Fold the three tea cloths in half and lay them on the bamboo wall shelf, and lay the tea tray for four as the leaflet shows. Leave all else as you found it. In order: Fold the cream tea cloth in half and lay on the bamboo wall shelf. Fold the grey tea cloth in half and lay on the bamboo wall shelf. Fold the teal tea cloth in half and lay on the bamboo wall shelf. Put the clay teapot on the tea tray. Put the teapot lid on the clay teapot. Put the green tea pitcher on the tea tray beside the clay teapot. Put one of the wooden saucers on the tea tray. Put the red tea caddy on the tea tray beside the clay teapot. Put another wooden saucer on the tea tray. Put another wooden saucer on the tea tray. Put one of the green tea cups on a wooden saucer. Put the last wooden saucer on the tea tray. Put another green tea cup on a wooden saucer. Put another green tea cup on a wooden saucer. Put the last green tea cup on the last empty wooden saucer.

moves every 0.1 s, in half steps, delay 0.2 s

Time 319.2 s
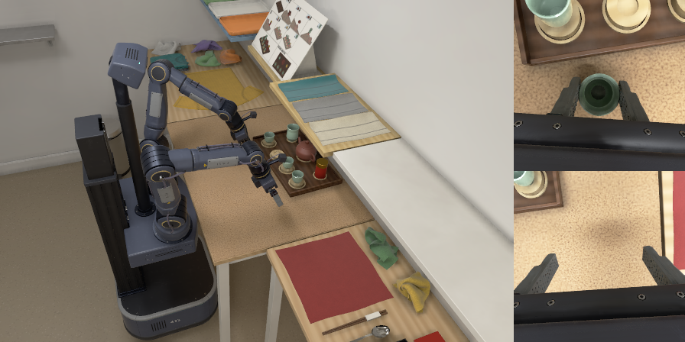C541 R525768526538591513533500406110e430703490 L504787622545589506513500401048e408703637

L517480492
L526488488
L540492485
L553492484e551510494
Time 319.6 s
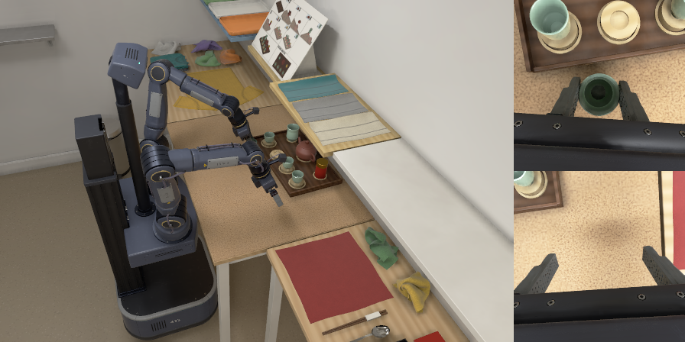C541 R525768526538591513533500406110e430703490 L508783621545589506513500401048e411703636

L560494484
L561496489
L554494489
L546494494
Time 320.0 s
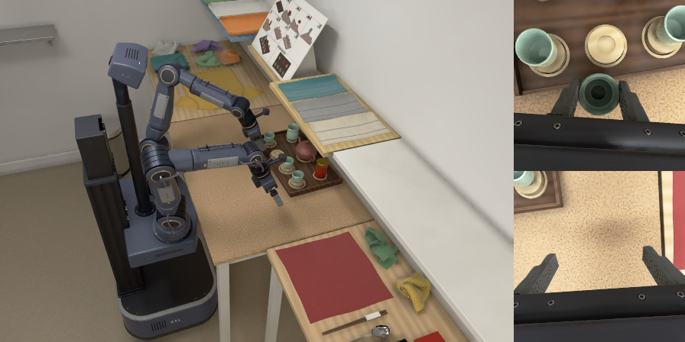C541 R525768526538591513533500406110e430703490 L522782618545589506513500401048e422706634

L538498500
L531504503
L527510506
L527512506
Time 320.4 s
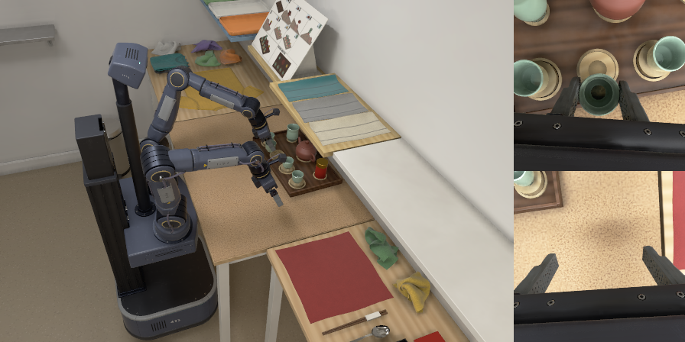C541 R525768526538591513533500406110e430703490 L529782617545589506513500401048e430708633

L525512506
L521512504
L517512504
L512510503
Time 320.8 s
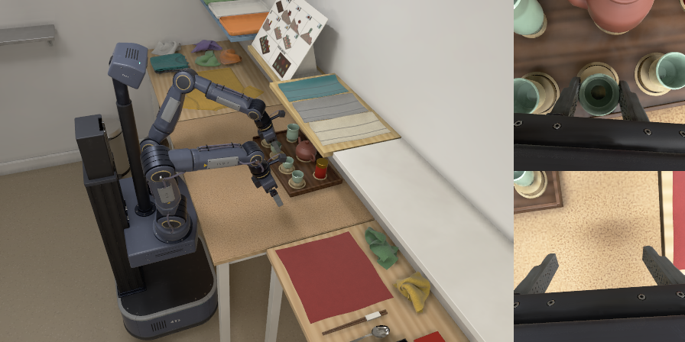C541 R525768526538591513533500406110e430703490 L535785618545589506513500401048e435711632

L505506503
hold
hold
hold
